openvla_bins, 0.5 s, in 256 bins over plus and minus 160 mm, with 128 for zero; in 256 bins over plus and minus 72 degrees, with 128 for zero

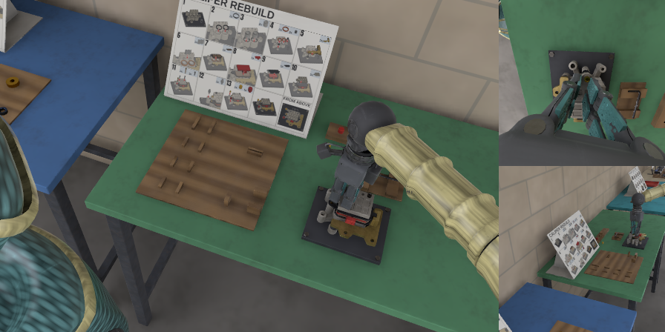R 210 65 1073, -7 61 79, 56 -63 54, 14. Base. Camera 971, 7 -62 -78

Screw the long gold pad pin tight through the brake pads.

125 123 131 128 128 128 30 128 128 128
